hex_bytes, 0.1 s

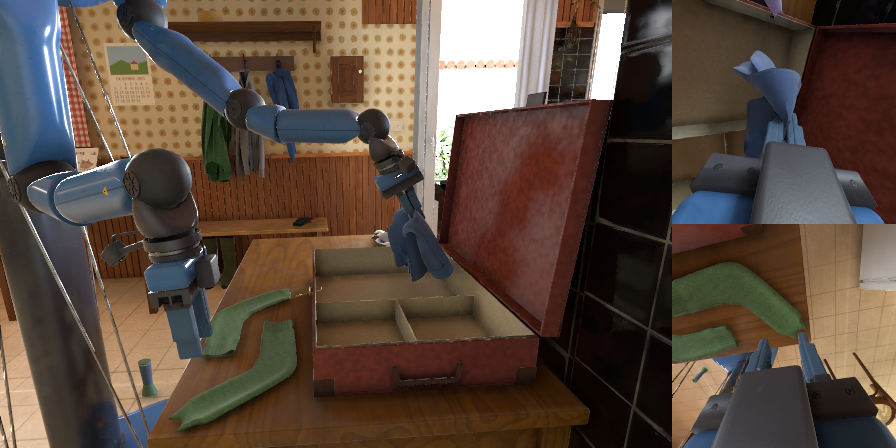R -201 276 462, 9 100 0, 6 0 -100, 40. L 179 193 828, 45 89 3, 89 -45 6, 8. Base. Camera 388, -1 24 97, 100 2 0

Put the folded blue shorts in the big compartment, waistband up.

7F280086780080080091D8007CE861800800800EE8800800800
